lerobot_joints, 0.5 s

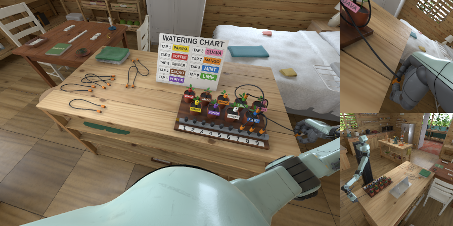R joints 56 59 40 33 -81 -55, 600 -549 808, 0 8 -100, 100 0 0, 2, tips 22 40 128, 24 68 131, 8 54 76, -14 52 67. Torso joints 483. Base. Camera 103 18 1455, 59 15 -79, 25 -97 0
{"j1.pos": 56.0, "j2.pos": 58.6, "j3.pos": 40.4, "j4.pos": 33.0, "j5.pos": -81.3, "j6.pos": -54.5, "grip.pos": 1, "thumb_x.pos": 21.6, "thumb_y.pos": 39.9, "thumb_z.pos": 128.1, "index_x.pos": 24.5, "index_y.pos": 67.7, "index_z.pos": 130.6, "middle_x.pos": 7.9, "middle_y.pos": 53.8, "middle_z.pos": 76.3, "ring_x.pos": -14.2, "ring_y.pos": 52.0, "ring_z.pos": 67.1, "t1.pos": 482.7, "forward.pos": 0.0, "left.pos": 0.0, "turn_left.pos": 0.0}

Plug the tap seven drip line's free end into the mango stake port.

{"j1.pos": 56.3, "j2.pos": 60.3, "j3.pos": 38.8, "j4.pos": 35.0, "j5.pos": -83.8, "j6.pos": -52.8, "grip.pos": 0, "thumb_x.pos": 23.1, "thumb_y.pos": 46.4, "thumb_z.pos": 125.9, "index_x.pos": 25.6, "index_y.pos": 61.4, "index_z.pos": 127.8, "middle_x.pos": 7.9, "middle_y.pos": 53.8, "middle_z.pos": 76.3, "ring_x.pos": -14.3, "ring_y.pos": 52.1, "ring_z.pos": 67.1, "t1.pos": 482.7, "forward.pos": 0.0, "left.pos": 0.0, "turn_left.pos": 0.0}
